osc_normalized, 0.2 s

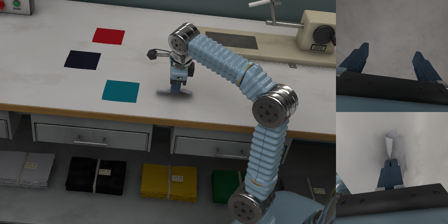R 51 -582 885, -17 -18 -97, -67 -70 25, 2. L 425 202 956, 0 0 -100, 0 100 0, 94. Camera 981 214 1768, -59 -51 -63, -72 69 11

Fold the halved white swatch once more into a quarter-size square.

[0.033, 0.031, -0.040, 0.139, -0.128, 0.001, 0.94, 0.000, 0.000, 0.000, 0.000, 0.000, 0.000, -1.00]
